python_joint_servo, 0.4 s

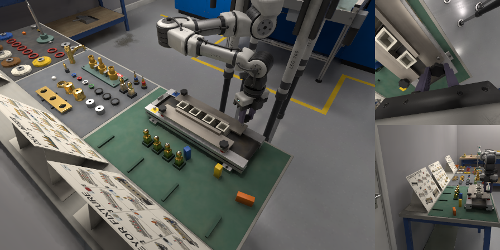R joints 44 89 -90 139 89 -90 -150, 526 137 134, 0 0 -100, -91 42 0, 32. Torso joints 683. Base. Camera 1120 324 715, -54 -42 -73, -61 79 0
arm.servo_j([0.771, 1.553, -1.574, 2.431, 1.555, -1.578, -2.614])
arm.gripper.move(0.032)
torso.move(0.683)
base.move(0.000, 0.000, 0.000)

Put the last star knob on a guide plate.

arm.servo_j([0.794, 1.538, -1.615, 2.458, 1.519, -1.567, -2.672])
arm.gripper.move(0.000)
